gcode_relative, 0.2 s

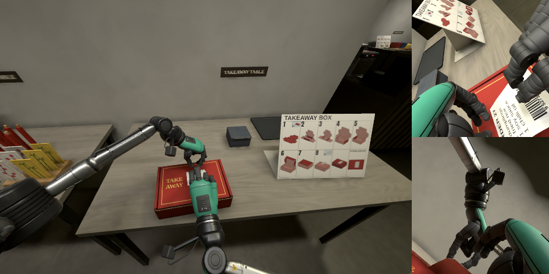R 411 -7 946, 87 -2 -50, 49 15 86, 32, tips 15 22 124, 24 69 125, 7 69 125, -10 40 66, -22 39 60. L 508 0 912, -1 3 -100, -19 98 3, 12, tips 15 -34 125, 24 -60 126, 6 -60 125, -10 -40 66, -21 -39 59. Base. Head -5 35. Camera 119 -7 1366, 77 -7 -63, -9 -100 1

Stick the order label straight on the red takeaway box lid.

T1 G91 G1 X5.6 Y1.5 Z-1.4 A0.2 B0.0 C0.0 S32.6
T2 G91 G1 X0.0 Y0.0 Z0.0 A0.0 B0.0 C0.0 S11.9
